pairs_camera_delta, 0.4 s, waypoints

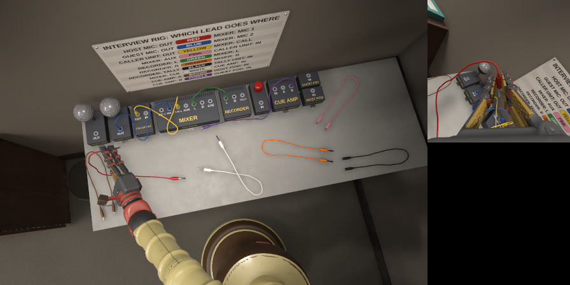R -349 36 987, -53 -73 43, 42 -67 -62, 12. Base. Camera 1294, -1 -21 -98

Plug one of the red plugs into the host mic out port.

position x=-89 y=+10 z=+99 rotation rx=-9.4 ry=-16.4 rz=+18.0 grip=-12 | base forward=+0 left=+0 turn_left=+0.0
